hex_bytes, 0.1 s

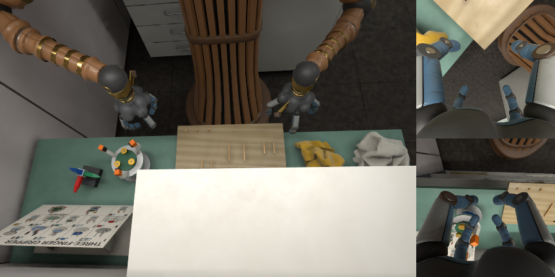R -350 943 432, 0 100 0, 72 0 -69, 53, tips 0 -37 178, 36 0 179, 0 36 179, -36 0 179. L 234 1058 484, 0 100 0, -100 0 2, 150, tips 0 85 179, 85 0 179, 0 -84 179, -84 0 179. Base. Camera 1125, -10 94 34, 99 10 0

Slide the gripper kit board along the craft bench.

8B18328E17F980867FBA38008008008008008008008008008008008008047FF8028008008003B4800800800800800800800800800800800800800800800
